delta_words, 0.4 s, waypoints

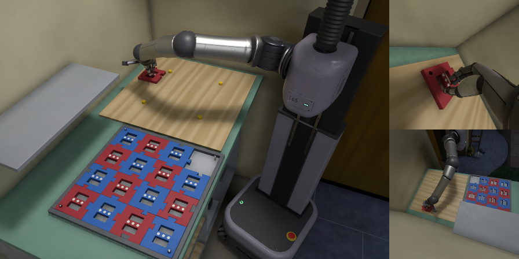R -204 778 1212, 7 99 11, 7 -11 99, 18, tips 13 28 106, 18 60 105, 3 58 106, -8 34 54. Base. Camera 1655, 0 69 73, 100 0 0

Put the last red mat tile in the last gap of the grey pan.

R left 4 down 3 away 24 cw 14 open 1t499500500i500500500m500500500r500500499 B500500500
